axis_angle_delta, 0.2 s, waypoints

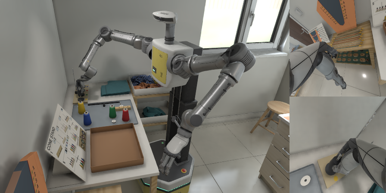R 626 -486 105, 22 12 -97, 47 -88 0, 17, tips 15 27 134, 16 74 135, 7 48 72, -11 45 64. L 377 618 214, 0 0 -100, -92 -40 0, 104, tips 9 10 133, 25 -112 135, 6 -113 135, -11 -113 131. Base. Camera 784 1188 948, -37 -79 -49, -91 42 2

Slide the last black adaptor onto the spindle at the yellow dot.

right position: 0.0 0.1 -3.0; rotation: 0.45 -0.89 -0.01 5.0; gripper: 0.2; thumb: 0.0 0.6 -0.1; index: 0.1 -0.6 -0.1; middle: 0.0 0.0 -0.1; ring: 0.0 0.0 0.0
left position: 0.0 0.0 0.0
base: 0.0 0.0 0.0
